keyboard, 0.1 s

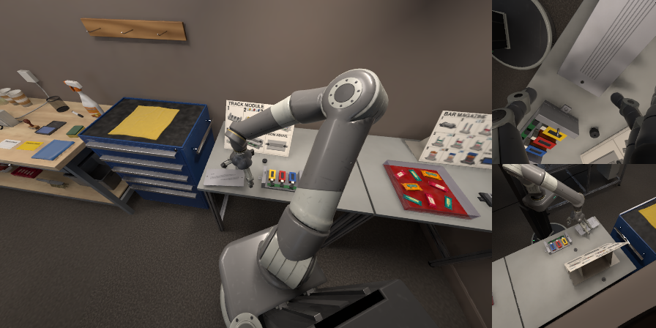R -11 704 506, 7 100 3, -45 1 89, 125, tips 0 -75 176, 30 125 157, 0 74 178, -30 125 157. Base. Camera 787, 0 78 63, 100 0 0

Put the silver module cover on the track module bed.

> a23 f4 w3 e7 j1 x1
